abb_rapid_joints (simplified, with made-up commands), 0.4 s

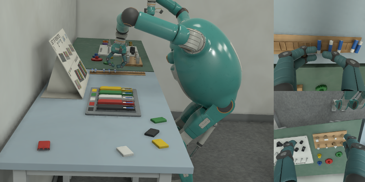R joints -40 94 104 121 -60 115 126, 283 -421 230, 0 0 -100, 0 100 0, 126, tips 0 -75 146, 12 74 147, -12 74 147. L joints 135 40 -99 102 -82 71 97, 481 -13 36, 14 2 -99, 98 14 14, 12, tips 0 15 130, 12 -14 131, -12 -14 131. Torso joints 357. Base. Camera 347 2093 537, 0 -96 -29, -100 -2 6
T_ROB_R: MoveAbsJ [-39.9,93.9,104.0,120.6,-60.3,114.8,126.4], v10, fine, tool0;
T_ROB_R: g_MoveTo 126.1;
T_ROB_R: Set_thumb [0.0,-74.9,145.6];
T_ROB_R: Set_index [11.5,73.6,146.7];
T_ROB_R: Set_middle [-11.5,73.6,146.7];
T_ROB_L: MoveAbsJ [135.1,39.8,-98.6,102.1,-82.0,70.6,96.7], v10, fine, tool0;
T_ROB_L: g_MoveTo 11.6;
T_ROB_L: Set_thumb [0.0,15.1,129.6];
T_ROB_L: Set_index [11.5,-13.7,130.7];
T_ROB_L: Set_middle [-11.5,-13.5,130.7];
Set_torso [356.9];
Set_base [0.0,0.0,0.0];

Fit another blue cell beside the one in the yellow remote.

T_ROB_L: MoveAbsJ [133.3,39.1,-99.5,102.2,-84.1,69.2,97.2], v50, fine, tool0;
T_ROB_L: g_MoveTo 12.0;
T_ROB_L: Set_index [11.5,-13.6,130.8];
T_ROB_L: Set_middle [-11.5,-13.7,130.8];
Set_base [-0.1,0.2,0.0];
